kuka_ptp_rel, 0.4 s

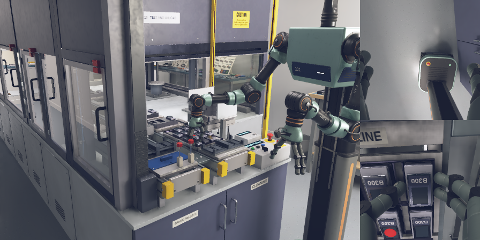R joints 15 23 73 23 -90 -22, 493 -411 182, 0 0 -100, 96 27 0, 37, tips 0 -27 146, 12 27 146, -12 27 146. L joints 2 -3 120 -3 -114 89, 428 230 309, 13 1 -99, 2 -100 0, 126, tips 0 75 145, 12 -74 147, -12 -74 147. Torso joints 931. Base. Camera 1206 1063 798, -37 -88 -29, -92 39 0

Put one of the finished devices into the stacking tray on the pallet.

R: PTP_REL {A1 0.06, A2 -0.04, A3 -0.08, A4 -0.05, A5 0.01, A6 -0.02}
R: GRIP(18.3)
R: SET_thumb({thumb_x 0.0, thumb_y 6.2, thumb_z -0.2})
R: SET_index({index_x 0.0, index_y -4.1, index_z 0.1})
R: SET_middle({middle_x 0.0, middle_y -3.7, middle_z -0.7})
L: PTP_REL {A1 0.05, A2 0.03, A3 -0.08, A4 0.04, A5 0.01, A6 0.02}
